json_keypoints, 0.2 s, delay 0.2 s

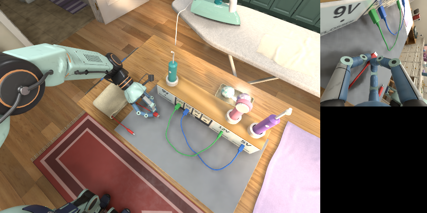R 585 -83 47, -9 -78 -62, -89 -21 40, 5, tips 0 -15 146, -1 0 137, -12 9 145. Base. Camera 364 -270 661, 37 25 -89, 51 -86 -3
{"arm": {"points": [596.1, 10.8, 121.9, 596.1, -80.0, 42.4, 573.6, -85.2, 52.3], "thumb": [0.0, -15.4, 145.6], "index": [-1.1, -0.5, 137.0], "middle": [-12.3, 8.6, 144.8]}, "base": [0.0, 0.0, 0.000]}

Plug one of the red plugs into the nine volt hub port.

{"arm": {"points": [593.9, -10.9, 125.9, 591.6, -102.3, 47.5, 573.7, -106.4, 55.4], "thumb": [0.0, -1.1, 138.4], "index": [-1.6, -0.9, 136.6], "middle": [-1.7, -9.5, 134.7]}}
